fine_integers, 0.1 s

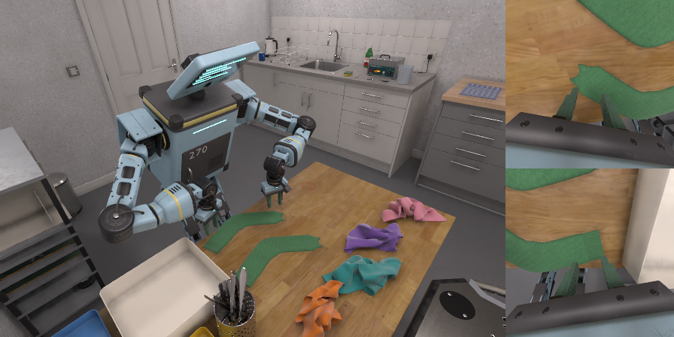R 298 -167 848, -1 0 -100, 22 -98 0, 41. L 376 133 835, 0 0 -100, -41 -91 0, 42. Base. Camera 1008 -601 1651, -61 58 -54, 71 70 -4
29767,-16657,84828,31195,3498,-131,4060,37593,13289,83514,-30701,6558,0,4155,0,0,0

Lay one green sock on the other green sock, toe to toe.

29957,-16710,82028,31207,3486,-89,4360,37979,13187,81214,-30130,8815,-3,4155,4,-20,0
